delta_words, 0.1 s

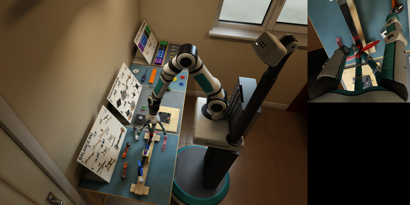R -2 1257 822, -6 94 -33, -11 32 94, 10, tips 0 -12 147, 94 -31 143, 7 10 147, -8 11 147, -89 -29 145. Base. Camera 1378, 1 76 65, 100 -1 0

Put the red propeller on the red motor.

R down 1 tipaway 1 ccw 20 tipleft 7 close 10t500512493i500500500m494492494r504493496l499500500 B500500500
